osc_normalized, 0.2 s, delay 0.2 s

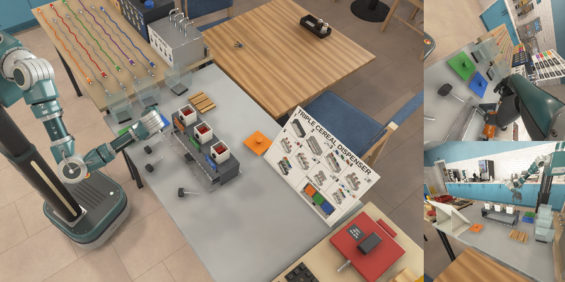R 325 -414 173, 39 -7 -92, 31 95 6, 35, tips 15 12 124, 15 81 125, 6 44 74, -9 40 66, -22 39 59. Base. Camera -283 -1125 1320, 48 33 -82, 57 -82 0

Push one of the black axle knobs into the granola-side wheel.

[-0.197, 0.085, -0.173, -0.074, -0.139, 0.039, 0.27, 0.000, 0.000, 0.000, 0.000, 0.000, 0.000, 0.000, 0.000, 0.000, 0.000, 0.000, 0.000, 0.000, 0.000, 0.000, 0.000, 0.000, 0.000]
